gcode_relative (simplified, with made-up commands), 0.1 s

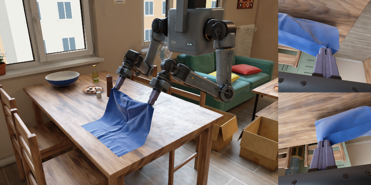R 486 -148 199, 58 0 -82, -1 100 -1, 2. L 482 160 199, 57 0 -82, -1 100 -1, 2. Base. Camera 1178 957 658, -57 -74 -36, -79 62 -2

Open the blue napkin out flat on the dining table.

T1 G91 G1 X-16.8 Y-0.1 Z-13.4 A0.0 B1.5 C-0.1 S1.3
T2 G91 G1 X-16.2 Y-0.6 Z-14.2 A0.1 B1.7 C0.1 S0.0
